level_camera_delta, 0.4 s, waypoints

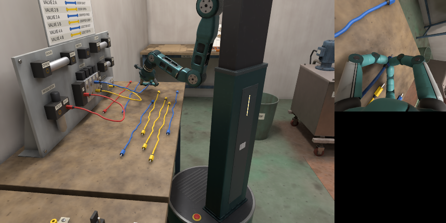R -111 450 1424, 12 75 65, 92 -33 21, 8, tips 0 -15 138, 5 3 137, -15 8 137. Base. Camera 1290, -1 42 91, 100 2 0

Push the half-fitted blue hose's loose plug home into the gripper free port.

R490487500503490502492t500509493i496498498m508492492 B500500500
